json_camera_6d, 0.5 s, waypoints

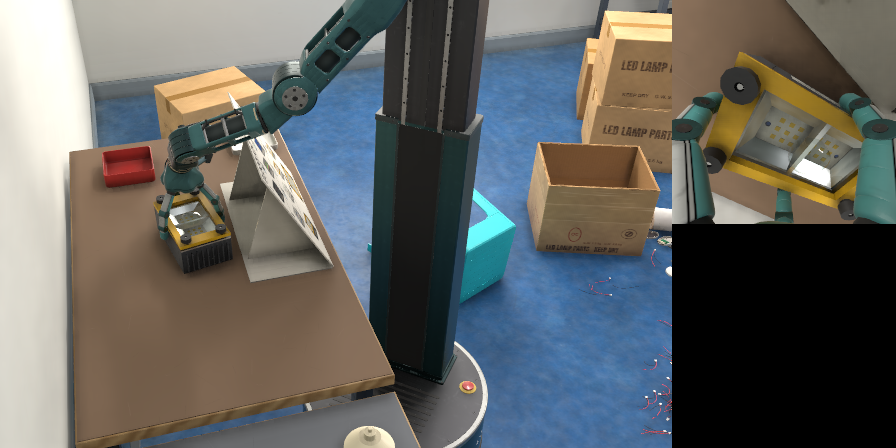R -351 -16 1833, 0 81 59, 46 52 -72, 142, tips 0 -81 151, 68 39 153, -68 39 153. Base. Camera 1117, 0 -81 -58
{"arm": {"position": [-0.351, -0.016, 1.833], "rotation": [0.887, -0.267, 0.377, 0.462, 0.521, -0.718], "gripper": 0.142, "thumb": [0.000, -0.081, 0.151], "index": [0.068, 0.039, 0.153], "middle": [-0.068, 0.039, 0.153]}, "base": [0.000, 0.000, 0.000]}

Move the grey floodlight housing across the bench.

{"arm": {"position": [-0.351, -0.016, 1.833], "rotation": [0.887, -0.266, 0.377, 0.462, 0.521, -0.718], "gripper": 0.118, "thumb": [0.000, -0.032, 0.153], "index": [0.009, 0.005, 0.146], "middle": [-0.008, 0.005, 0.147]}, "base": [0.000, 0.000, -0.001]}
